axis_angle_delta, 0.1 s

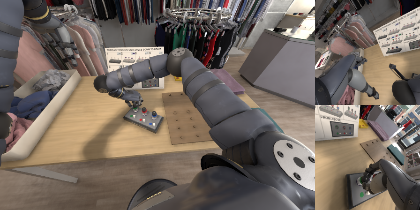R 547 -114 87, 0 0 -100, -2 -100 0, 19, tips 14 29 125, 24 63 126, 7 63 126, -10 40 64, -21 40 58. L 609 47 378, 0 0 -100, -100 0 0, 96, tips 15 12 123, 21 -106 124, 4 -106 125, -13 -107 122, -28 -104 102. Base. Camera 120 -37 542, 59 -32 -74, -47 -88 0

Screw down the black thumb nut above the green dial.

right position: 0.0 0.0 0.0; rotation: 0.00 0.00 -1.00 9.1; gripper: 1.6; thumb: 0.2 0.2 0.0; index: 0.0 -0.1 0.0; middle: 0.0 0.0 -0.1; ring: 0.0 0.0 0.0; little: 0.0 0.0 0.0
left position: 0.0 0.0 0.0
base: 0.0 0.0 0.0
